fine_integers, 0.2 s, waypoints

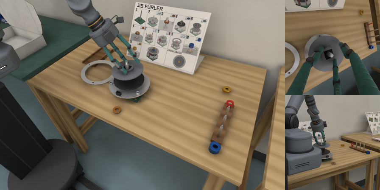R 497 436 155, 42 22 -88, 77 42 48, 66. Base. Camera 921 -99 631, -40 59 -70, 86 51 -6
49727,43637,15536,14447,24253,6117,6562,0,0,0

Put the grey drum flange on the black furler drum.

49722,43633,15354,14451,24251,6116,6306,6,2,1
